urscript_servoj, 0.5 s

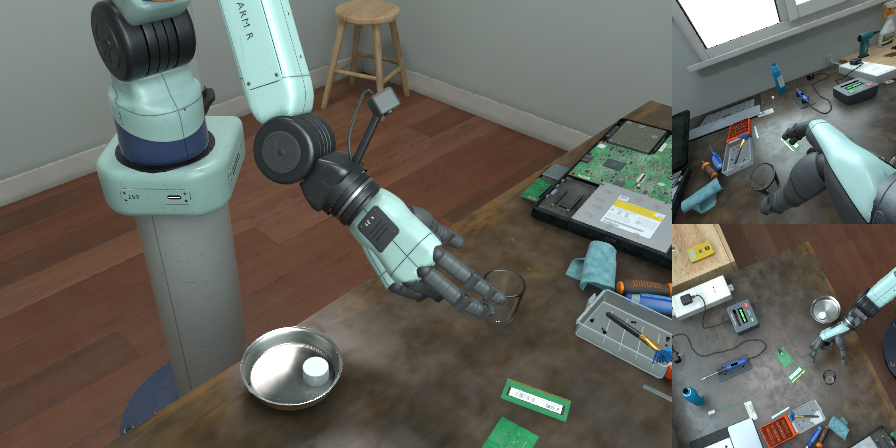R joints -45 35 -6 116 -35 -36 88, 399 455 96, -19 77 -60, 97 24 -1, 91, tips 15 -6 124, 23 100 125, 6 100 125, -10 40 66, -22 39 60. Camera 935 335 540, -81 -4 -58, -4 100 -1
servoj([-0.7819, 0.6138, -0.1029, 2.0172, -0.6059, -0.6275, 1.5352])
rq_move(13)
set_thumb([0.015, -0.006, 0.124])
set_index([0.023, 0.100, 0.125])
set_middle([0.006, 0.100, 0.125])
set_ring([-0.010, 0.040, 0.066])
set_little([-0.022, 0.039, 0.060])

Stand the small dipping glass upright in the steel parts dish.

servoj([-0.7731, 0.6313, -0.0993, 2.0150, -0.6082, -0.6589, 1.5319])
set_ring([-0.010, 0.041, 0.066])
set_little([-0.021, 0.039, 0.060])
